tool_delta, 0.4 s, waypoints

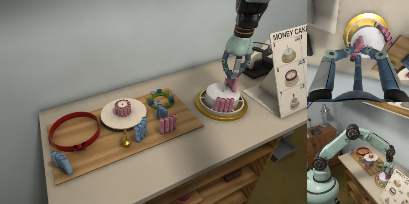R 281 426 679, 0 100 1, -96 0 -28, 17, tips 0 -19 147, 13 8 147, -12 7 147. Base. Camera 552, -2 63 78, 100 3 0

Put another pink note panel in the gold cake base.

R501496490500500499483t500506498i497498498m501498498
